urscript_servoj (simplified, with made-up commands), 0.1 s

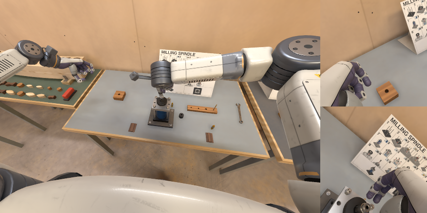R joints 100 10 -104 103 58 -81 98, 530 54 230, 1 -2 -100, 100 -1 1, 23, tips 15 28 124, 24 66 126, 6 66 125, -10 41 66, -21 39 59. L joints 83 77 -83 80 117 -56 -9, 570 454 257, -7 -39 -92, -99 17 0, 30, tips 16 -16 107, 16 -78 108, 6 -43 74, -10 -40 66, -22 -39 59. Torso joints 705. Camera 124 10 649, 61 8 -79, 13 -99 0
right: servoj([1.7384, 0.1817, -1.8117, 1.7920, 1.0197, -1.4095, 1.7134])
right: rq_move(194)
right: set_thumb([0.015, 0.028, 0.124])
right: set_index([0.024, 0.066, 0.126])
right: set_middle([0.006, 0.066, 0.125])
right: set_ring([-0.010, 0.041, 0.066])
right: set_little([-0.021, 0.039, 0.059])
left: servoj([1.4403, 1.3524, -1.4522, 1.3924, 2.0368, -0.9730, -0.1549])
left: rq_move(176)
left: set_thumb([0.016, -0.016, 0.107])
left: set_index([0.016, -0.078, 0.108])
left: set_middle([0.006, -0.043, 0.074])
left: set_ring([-0.010, -0.040, 0.066])
left: set_little([-0.022, -0.039, 0.059])
set_torso([0.705])

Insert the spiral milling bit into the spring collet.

right: servoj([1.7826, 0.1837, -1.8025, 1.7937, 1.0662, -1.4105, 1.7001])
right: set_thumb([0.016, 0.028, 0.124])
right: set_ring([-0.010, 0.040, 0.066])
left: servoj([1.4421, 1.3526, -1.4514, 1.3923, 2.0363, -0.9754, -0.1538])
left: set_thumb([0.016, -0.015, 0.107])
left: set_little([-0.021, -0.039, 0.059])
set_torso([0.704])
